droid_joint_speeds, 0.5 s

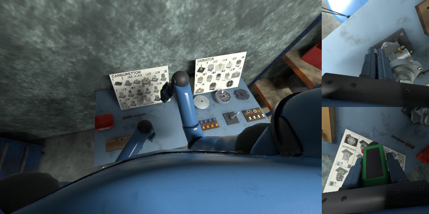R joints -8 7 122 11 -112 -27, 483 -120 288, 24 21 -95, -65 76 0, 46. L joints -40 -10 107 0 -97 -4, 304 27 101, 0 0 -100, 70 72 0, 8. Torso joints 844. Base. Camera 94 -13 930, 45 -9 -89, -20 -98 0

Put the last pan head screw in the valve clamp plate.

[0.00, 0.00, 0.00, 0.00, 0.00, 0.00, 0.66, 0.00, 0.00, 0.00, 0.00, 0.00, 0.00, 0.76, 0.000, 0.000, 0.000, 0.000]
